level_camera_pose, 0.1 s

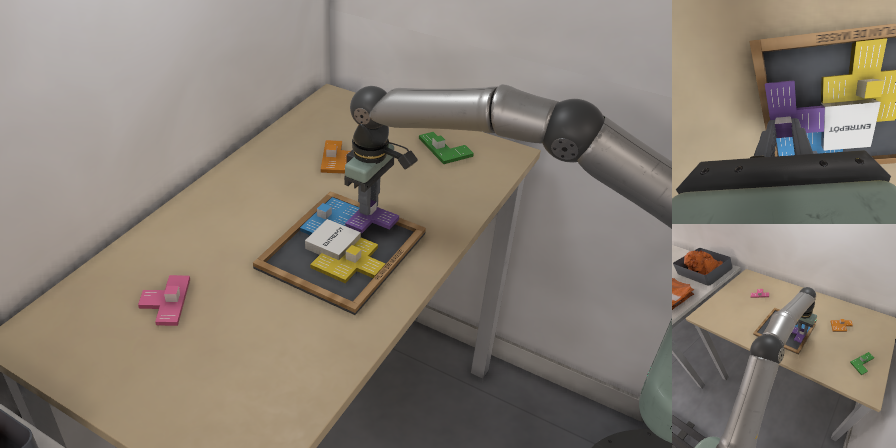R 61 915 1185, 0 100 0, -55 0 -83, 21. Base. Camera 965, 0 63 78, 100 1 0
R515729546500600500445500417021 B500500500

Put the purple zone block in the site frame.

R515729546500600500445500417000
